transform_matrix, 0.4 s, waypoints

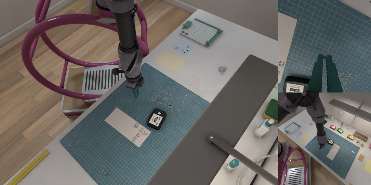R 298 -518 55, 0 0 -100, 43 90 0, 7. Camera 350 -1023 857, -4 54 -84, 100 -5 -8
matrix: -0.901 0.434 0.002 0.298 0.434 0.901 0.000 -0.518 -0.002 0.000 -1.000 0.055; gripper: 0.007

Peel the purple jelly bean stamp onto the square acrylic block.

matrix: -0.901 0.433 0.001 0.268 0.433 0.901 0.002 -0.508 0.000 0.002 -1.000 0.055; gripper: 0.005
